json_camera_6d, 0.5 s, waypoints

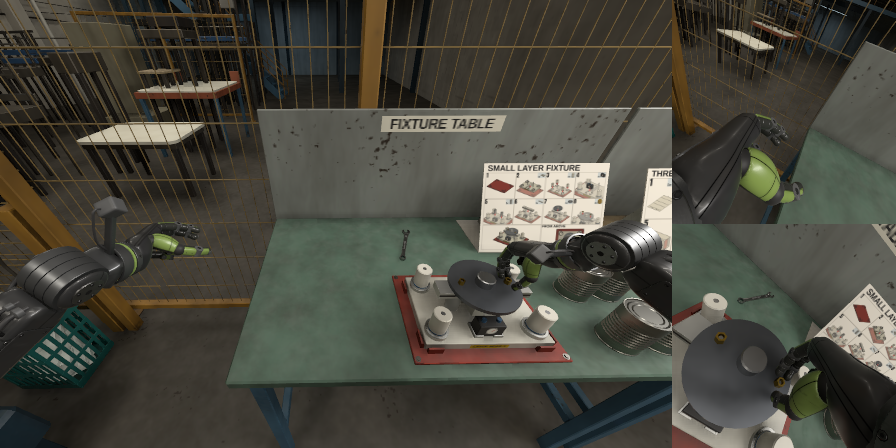R 410 130 569, 1 81 59, -9 -59 80, 21, tips 15 29 124, 23 64 125, 6 65 125, -10 41 61, -21 39 56. L -304 39 536, 61 14 78, 67 44 -60, 63, tips 15 -8 124, 24 -86 126, 6 -86 125, -10 -40 66, -21 -39 59. Base. Camera 583, 0 -80 -59
{"right": {"position": [0.410, 0.130, 0.569], "rotation": [-0.996, 0.062, -0.065, -0.089, -0.587, 0.805], "gripper": 0.021, "thumb": [0.015, 0.029, 0.124], "index": [0.023, 0.064, 0.125], "middle": [0.006, 0.065, 0.125], "ring": [-0.010, 0.041, 0.061], "little": [-0.021, 0.039, 0.056]}, "left": {"position": [-0.304, 0.039, 0.536], "rotation": [0.423, -0.889, -0.176, 0.669, 0.437, -0.601], "gripper": 0.063, "thumb": [0.015, -0.008, 0.124], "index": [0.024, -0.086, 0.126], "middle": [0.006, -0.086, 0.125], "ring": [-0.010, -0.040, 0.066], "little": [-0.021, -0.039, 0.059]}, "base": [0.000, 0.000, 0.000]}

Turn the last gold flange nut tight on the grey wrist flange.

{"right": {"position": [0.413, 0.129, 0.570], "rotation": [-0.504, 0.516, -0.692, -0.863, -0.297, 0.408], "gripper": 0.009, "thumb": [0.015, 0.036, 0.124], "index": [0.023, 0.062, 0.125], "middle": [0.006, 0.060, 0.125], "ring": [-0.010, 0.040, 0.066], "little": [-0.021, 0.039, 0.060]}, "left": {"position": [-0.304, 0.039, 0.537], "rotation": [0.423, -0.889, -0.176, 0.669, 0.437, -0.601], "gripper": 0.064, "thumb": [0.015, -0.008, 0.124], "index": [0.024, -0.086, 0.126], "middle": [0.006, -0.085, 0.125], "ring": [-0.010, -0.040, 0.066], "little": [-0.021, -0.039, 0.059]}, "base": [0.000, 0.000, 0.000]}
